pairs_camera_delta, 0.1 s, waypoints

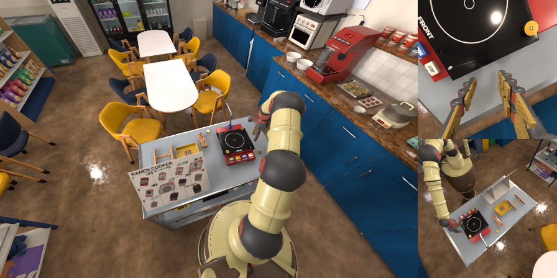R 355 -20 1131, 0 59 81, 17 -79 58, 44. Base. Head -19 53. Camera 1015, 0 -60 -80

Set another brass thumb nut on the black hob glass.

position x=+46 y=+54 z=-29 rotation rx=-0.5 ry=-29.7 rz=-40.1 | base forward=+0 left=+0 turn_left=+0.0 | head pan=+0.4 tilt=+0.1
